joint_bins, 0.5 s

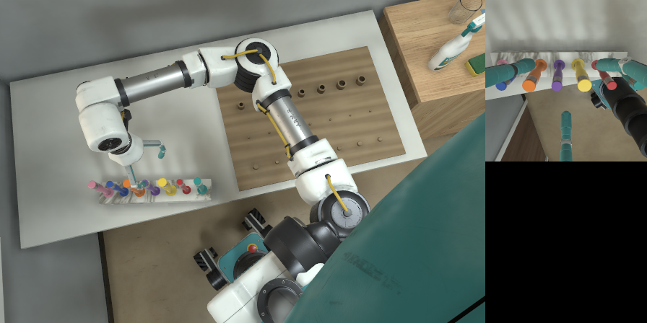R joints 91 16 -80 93 -90 100 53, 455 65 246, -1 -1 -100, -92 -40 1, 87, tips 0 -50 200, 43 25 200, -43 25 200. Torso joints 384. Base. Camera 91 1 1212, 20 -16 -97, -62 -79 0

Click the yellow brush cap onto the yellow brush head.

130 125 129 110 127 128 114 219 128 105 128 147 139 128 109 139 128 128 128 128 128
